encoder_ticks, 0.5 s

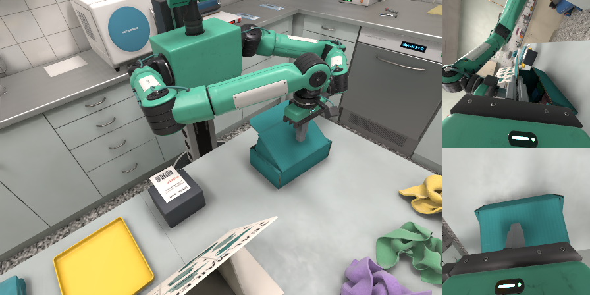R joints 102 13 -87 77 -80 98 65, 632 8 117, 0 0 -100, 1 -100 0, 0. L joints 64 56 -63 113 -24 38 26, 529 85 148, 0 -100 0, -17 0 -98, 2. Torso joints 487. Camera 997 -460 625, -64 35 -68, 55 83 -10
3208,2191,1064,2921,1136,3167,2783,0,2780,2686,1326,3338,1775,2478,2343,2,487

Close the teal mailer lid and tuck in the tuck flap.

3207,2191,1063,2921,1136,3166,2783,0,2717,2669,1387,3337,1712,2489,2133,0,487
